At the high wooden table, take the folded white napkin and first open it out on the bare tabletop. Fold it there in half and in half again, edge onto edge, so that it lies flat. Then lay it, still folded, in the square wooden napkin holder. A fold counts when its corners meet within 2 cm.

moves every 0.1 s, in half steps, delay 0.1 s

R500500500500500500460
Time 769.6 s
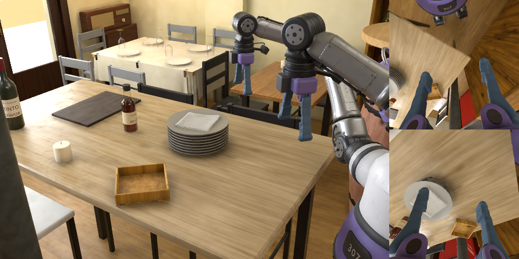C525 R536616568500600500518500402100e610589578 L551597451500600500518500402100e605580406

R490508503500492500460
R476518505500478500460
R455532508500464500460
R439544512500450500460
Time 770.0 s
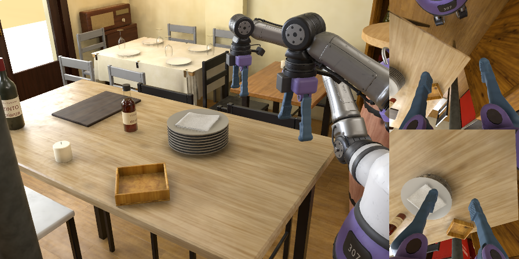C525 R532619569500600500529500404060e608590579 L551597451500600500518500402100e605580406

R431550514500440500460
R427552515500438500474
R430552516501440502500
R430552516501440502500
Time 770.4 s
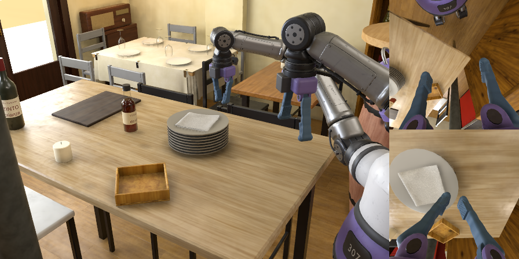C525 R517630572501600500568499427017e595596581 L551597451500600500518500402100e605580405

R439544512501448502500
R453534509501460502500
R472518507501476502500
R490506503
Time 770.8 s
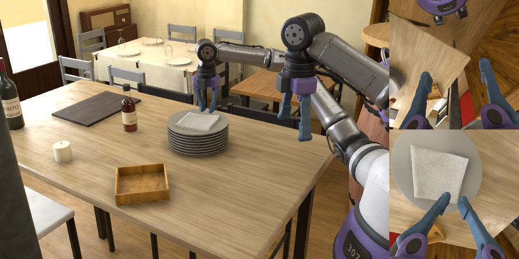C525 R505639575501600500589500455017e583601579 L551597451500600500518500402100e605580405

R499500498
hold
R500500500500500500500
R497512499
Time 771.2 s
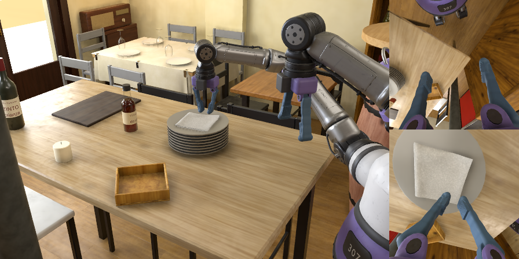C525 R504639575500600500590500457017e582602579 L551597451500600500518500402100e605580405

R495530498e499504503
R495542498499500498500e498508505
R492542497e495512507
R495532498e496510506
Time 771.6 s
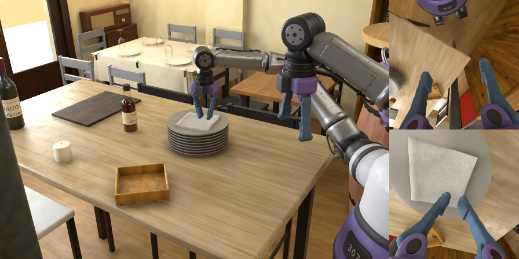C525 R503646574501600500590499457017e582603580 L551597451500600500518500402100e605581406

Re499504503
hold
R500498500
hold
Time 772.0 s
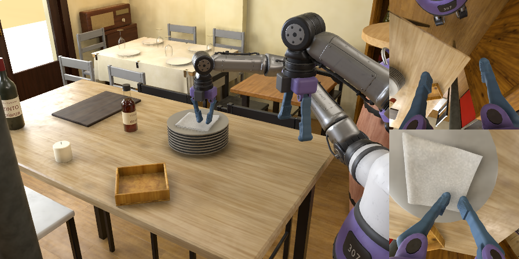C525 R503649574501600500590499457017e581604580 L551597451500600500518500402100e605581406

R498502501
R500504500
R500506500
R500508500
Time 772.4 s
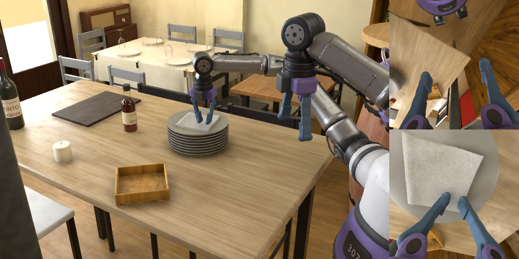C525 R503649574501600500590499457017e581604581 L551597451500600500518500402100e605581406

R500508500
R500506500
R500506500
R500508500
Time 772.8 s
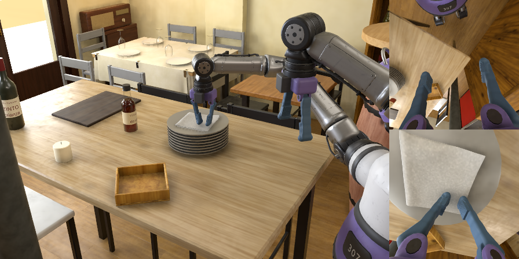C525 R503651574501600500590499457017e581605581 L551597451500600500518500402100e605581406

R500508500
R500506500
R500506500
R500510500
R500500500
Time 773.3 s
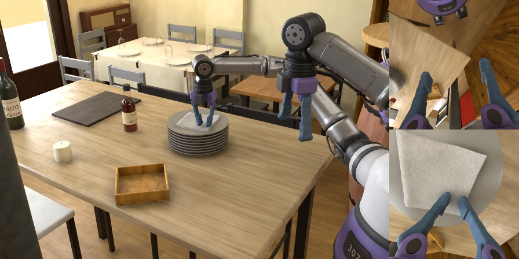C525 R503652574501600500590500457017e581605582 L551597451500600500518500402100e605581406

hold
R498502501
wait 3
R500506500
R500508500
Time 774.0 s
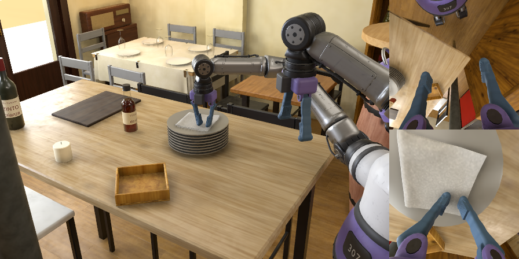C525 R503652574501600500590499457017e581605581 L551597451500600500518500402100e605581406

hold
hold
R501508502500500500491
R501508502500500500491
R498506501499500498492
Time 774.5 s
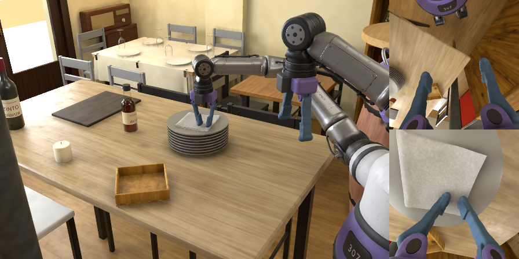C525 R503652574500600500590500457017e582605582 L551597451500600500518500402100e605581406

R498504501500500500495
R498506501
hold
hold
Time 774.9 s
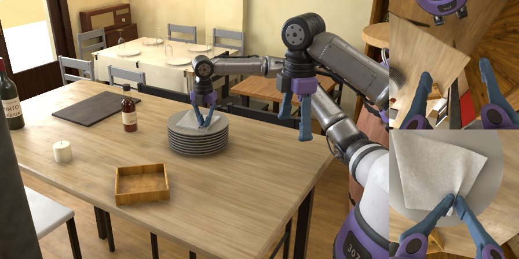C525 R503652574501600500590499457002e582606582 L551597451500600500518500402100e605581406

hold
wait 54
R500498500e501494502 L498492501e500492500
R500482500e501478502 L498478501e500476500
R498464501e500464500 L500462500e500464500
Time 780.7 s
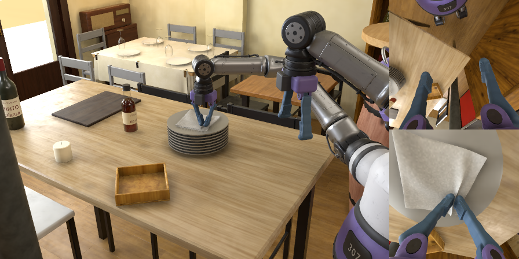C525 R503652574501600500590499457002e582605582 L551596451500600500518500402100e605580406

R500450500e498456496 L502450499e503458510
R500448500e498456496 L500450500e508456516
R501452502e499458498 L501454502e510454515
R500462500e500460500 L500460500e502458499
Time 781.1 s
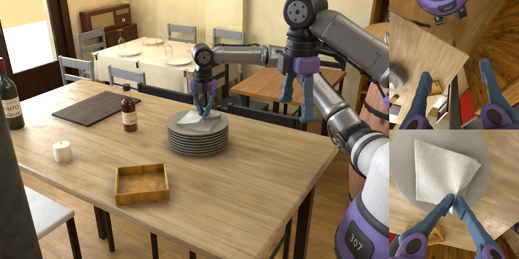C525 R503641574501600500590499457002e582596582 L551585451500600500518500402100e606571408

R500462500e500460500 L500462500e499460498
R500466500e500462500 L497466499e489464487
R500478500e500468504 L500478500e490468480
Le498482487
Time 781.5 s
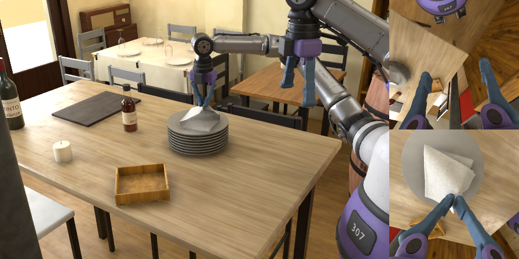C525 R503633574501600500590499457002e582587582 L551577451500600500518500402100e605562407

hold
hold
hold
hold
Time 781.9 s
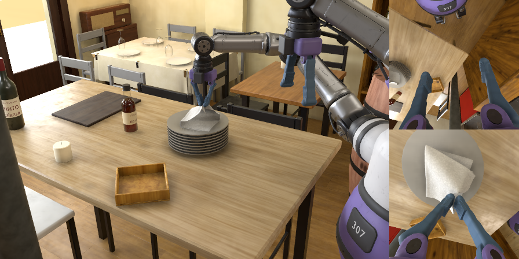C525 R503633574501600500590499457002e582585582 L551577451500600500519500402100e605560406

hold
hold
hold
hold
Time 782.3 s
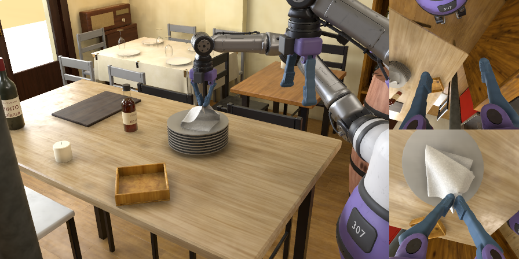C525 R503632574501600500590499457002e582585582 L551577451500600500518500402100e605560406

hold
hold
hold
hold
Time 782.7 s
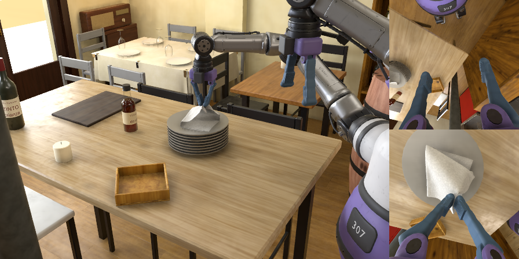C525 R503632574501600500590499457001e582585582 L551577451500600500518500402100e605560406

hold
hold
hold
hold
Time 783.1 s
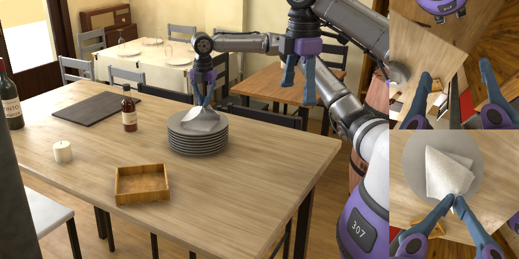C525 R503632574501600500590499457002e582585582 L551577451500600500518500402100e605560406

hold
hold
hold
hold
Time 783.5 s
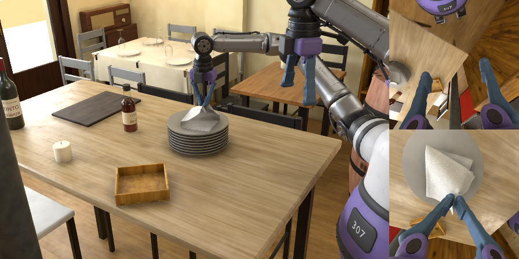C525 R503632574501600500590499457002e582585582 L551577451500600500518500402100e605560406

hold
hold
hold
hold
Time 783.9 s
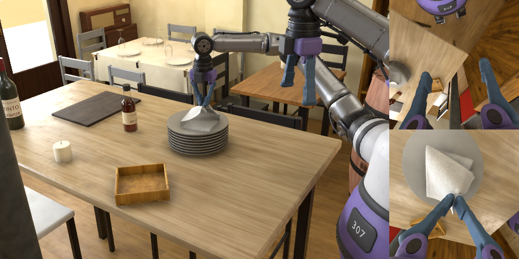C525 R503632574501600500590499457002e582585582 L551577451500600500518500402100e605560406

hold
hold
hold
hold
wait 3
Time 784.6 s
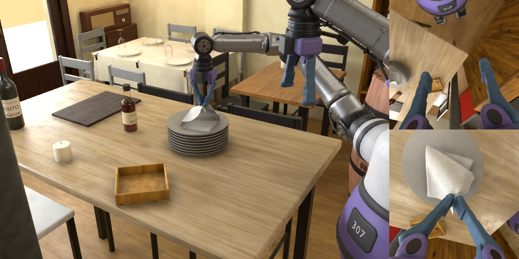C525 R503632574501600500590499457002e582585582 L551577451500600500518500402100e605560406

hold
hold
hold
hold
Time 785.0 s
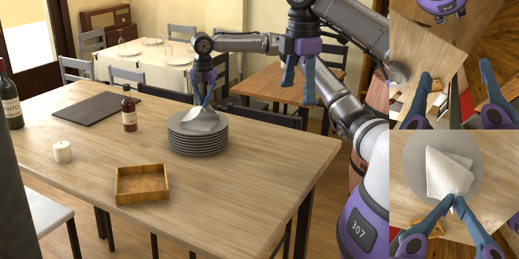C525 R503632574501600500590499457002e582585582 L551577451500600500518500402100e605560406

R500500500
hold
hold
hold
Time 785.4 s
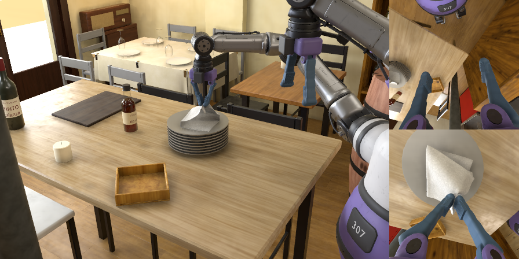C525 R503632574501600500590499457001e582585582 L551577451500600500518500402100e605560406

hold
hold
hold
hold
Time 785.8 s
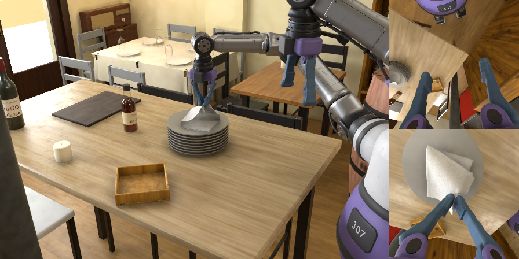C525 R503632574501600500590499457001e582585582 L551577451500600500518500402100e605560406

hold
hold
hold
hold
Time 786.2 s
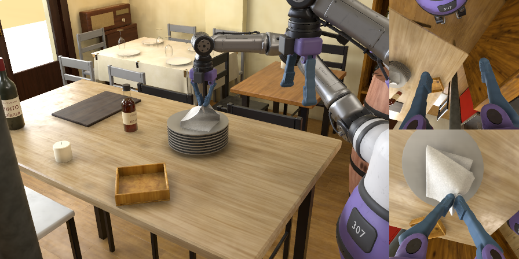C525 R503632574501600500590499457001e582585582 L551577451500600500518500402100e605560406

hold
hold
hold
hold
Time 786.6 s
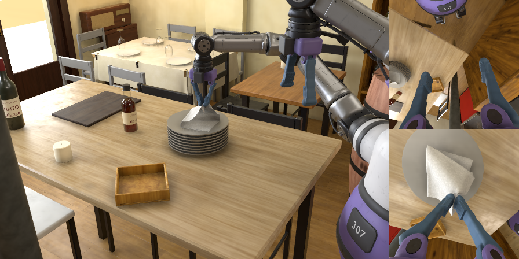C525 R503632574501600500590499457001e582585582 L551577451500600500518500402100e605560406

hold
hold
hold
hold
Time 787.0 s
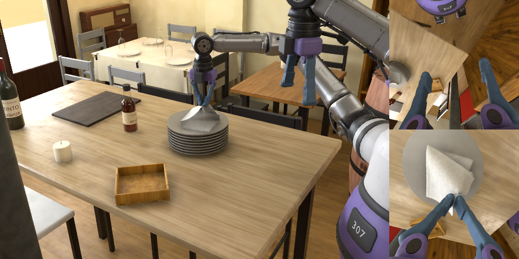C525 R503632574501600500590499457001e582585582 L551577451500600500518500402100e605560406

hold
hold
hold
hold
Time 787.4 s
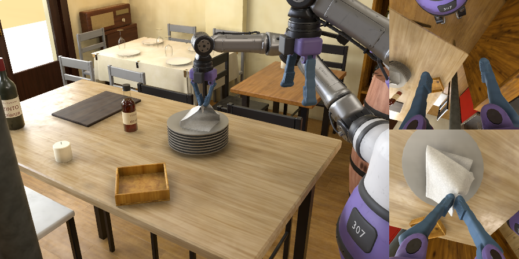C525 R503632574501600500590499457001e582585582 L551577451500600500518500402100e605560406

hold
hold
hold
hold
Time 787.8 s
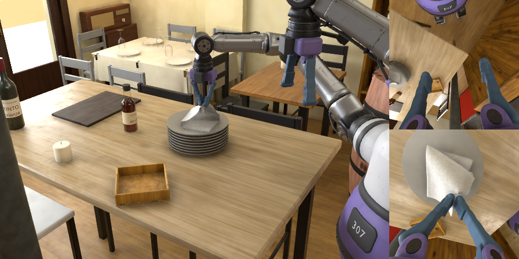C525 R503632574501600500590499457001e582585582 L551577451500600500518500402100e605560406

hold
hold
hold
hold
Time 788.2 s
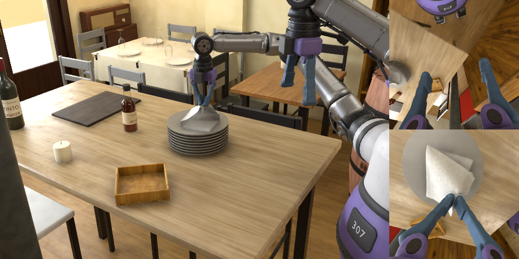C525 R503632574501600500590499457001e582585582 L551577451500600500518500402100e605560406

hold
hold
hold
hold
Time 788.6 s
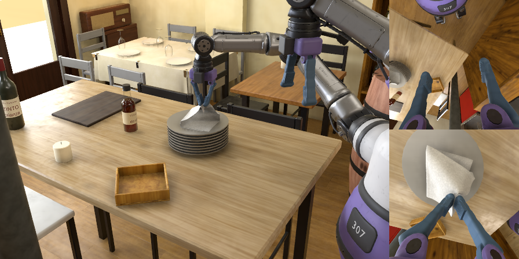C525 R503632574501600500590499457001e582585582 L551577451500600500518500402100e605560406

hold
hold
hold
hold
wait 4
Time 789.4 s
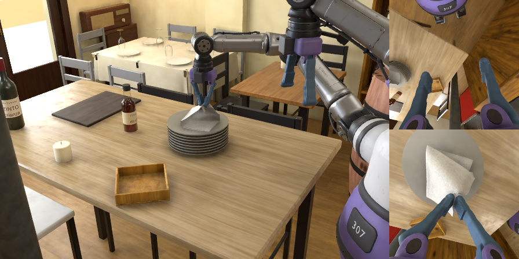C525 R503632574501600500590499457001e582585582 L551577451500600500518500402100e605560406

hold
hold
hold
hold
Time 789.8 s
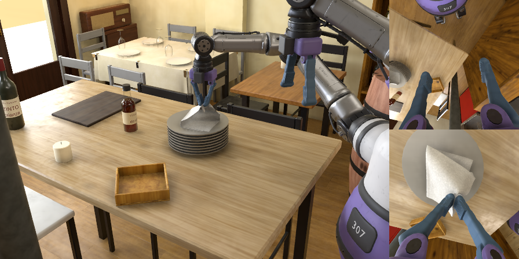C525 R503632574501600500590499457001e582585582 L551577451500600500518500402100e605560406

hold
hold
hold
hold
hold
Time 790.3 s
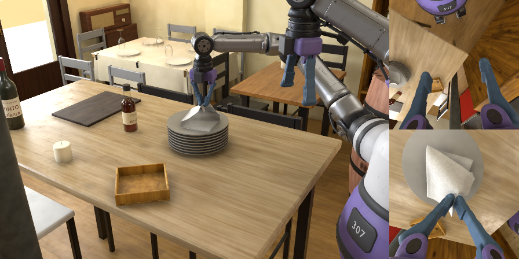C525 R503632574501600500590499457001e582585582 L551577451500600500518500402100e605560406

hold
hold
hold
hold
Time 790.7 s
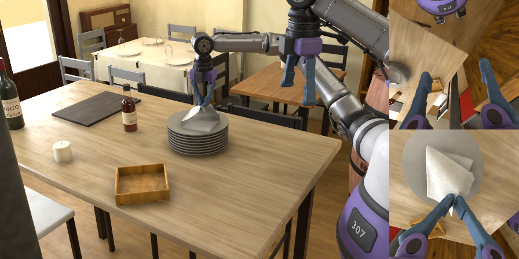C525 R503632574501600500590499457001e582585582 L551577451500600500518500402100e605560406

hold
R498478501503500505500
R496456500508500512500
R500436491511502517500
R508424480512506521500
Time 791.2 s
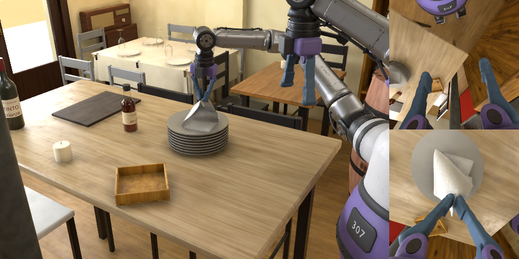C525 R502626574495600504590506457001e583583581 L551577451500600500518500402100e605560406

R518424469510516520500 L500500500
R529430459503524516500
R533432453501526515500
R535432449503528514500e531472487
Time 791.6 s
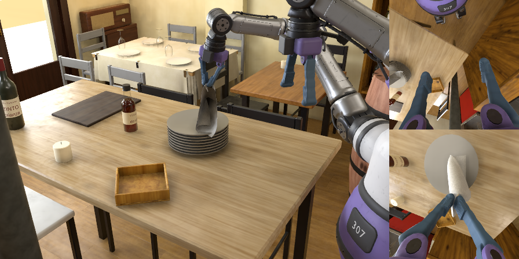C525 R507609566481598511581522446001e591576580 L551577451500600500518500402100e605560406

R538436446503528516500e531474485
R538452446503528514500e526482490
R540492445497524508500e514498502
R537534444494518501500e512504510
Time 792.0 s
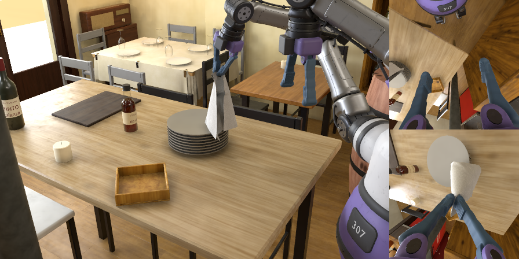C525 R515597554473595518565532431001e598571577 L551577451500600500518500402100e605560406

R534564450494512496500
R532578456493510495500
R532582456493508495500
R532582456493508495500
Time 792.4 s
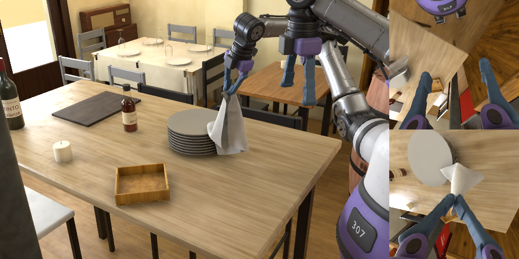C525 R523612543477596517558528423001e600572579 L551577451500600500518500402100e605560406

R535580452493508495500
R537574449490506494500e480522514
R540568445488502490500e474524515
R543564441486500485500e475514503
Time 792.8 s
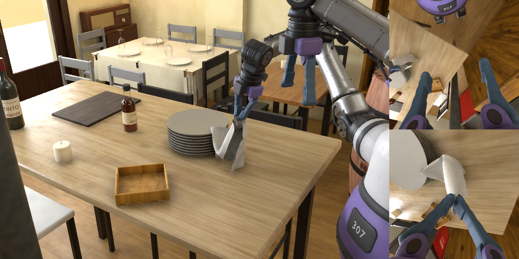C525 R531629532481597512555521419001e598575581 L551577451500600500518500402100e605560406

R545560436486500485500
R545558433487500486500
R545558436487500486500
R545560436487498486500e463510492
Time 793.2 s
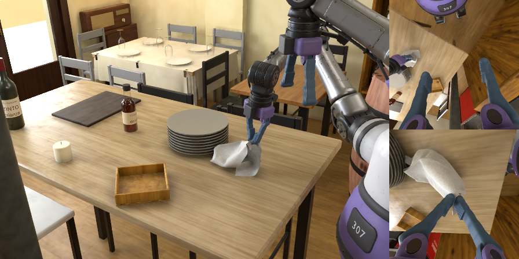C525 R541643517492600503556507417001e593576580 L551577451500600500518500402100e605560406

R545560436487498486500e454518491
R545558436487500486500e455516486
R546558435487500486500e448522485
R545558436488498488500e439532485
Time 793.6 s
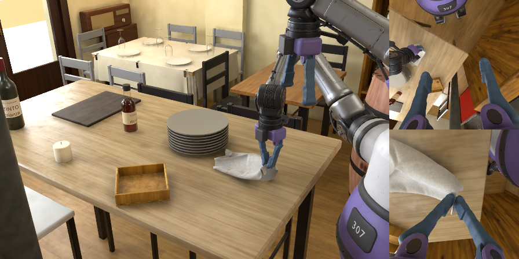C525 R551656503502600494556494418001e584578576 L551577451500600500518500402100e605560406

R537562444488500488500e441536484
R526564458488500490500e452530483
R508554485
R494540510496500497500
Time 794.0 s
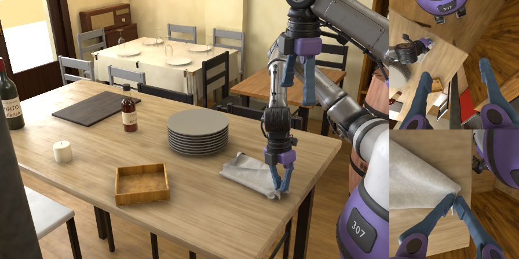C525 R558670492510599487556483419001e571584572 L551577451500600500518500402100e605560406

R491522513497500499500
hold
hold
hold
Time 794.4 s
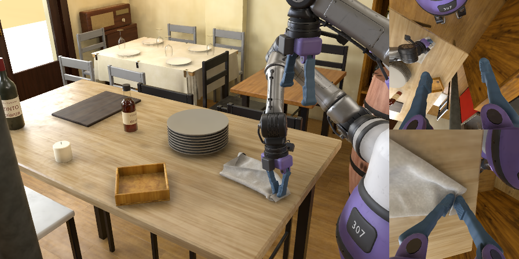C525 R557674494510598485556482419002e570587573 L551577451500600500518500402100e605560406

hold
hold
hold
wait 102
R500500500500500500522 L500500500500500500460
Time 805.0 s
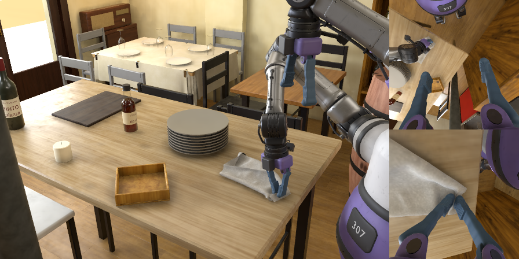C525 R557674494510598485556482419001e570587573 L551577451500600500518500402100e605560406

L500500500500500500460
L500500500500500500460
L500500500500500500460
L498500501500500500460
